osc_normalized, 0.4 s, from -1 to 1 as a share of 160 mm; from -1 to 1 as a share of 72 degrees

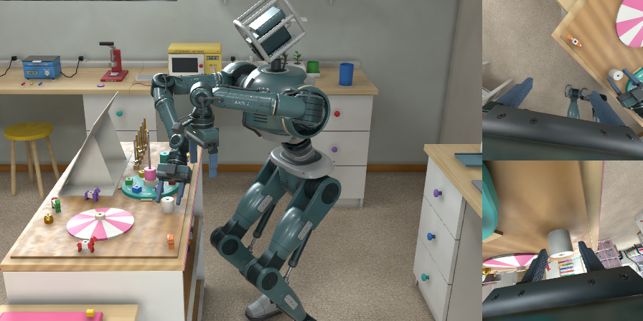R 511 101 46, 49 53 -69, -74 67 0, 59. L 500 344 255, 0 0 -100, 0 -100 0, 110. Base. Camera 1171 1700 887, -47 -80 -38, -86 51 0

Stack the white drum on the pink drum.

[0.002, -0.002, -0.064, 0.000, 0.000, 0.000, -0.08, 0.000, 0.000, 0.000, 0.000, 0.000, 0.000, -1.00, 0.000, 0.000, 0.000]
